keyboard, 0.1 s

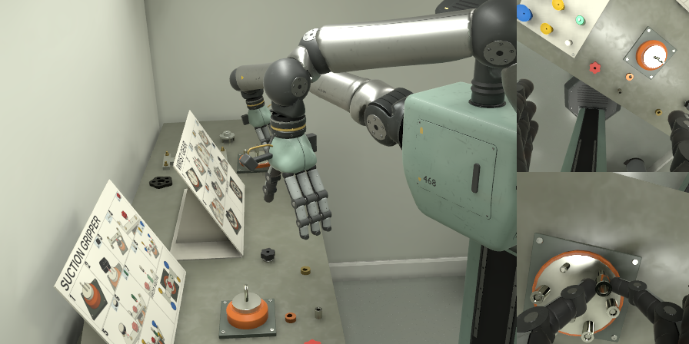R -6 753 1886, 20 98 1, 31 -5 -95, 11, tips 0 -15 144, 23 87 141, 0 14 146, -23 87 141. L 34 501 946, 0 100 0, -51 0 86, 126, tips 0 76 145, 23 -74 147, 0 -74 147, -23 -74 147. Base. Camera 826, -2 41 91, 100 5 0

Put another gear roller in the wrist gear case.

R> f2 w1 x11
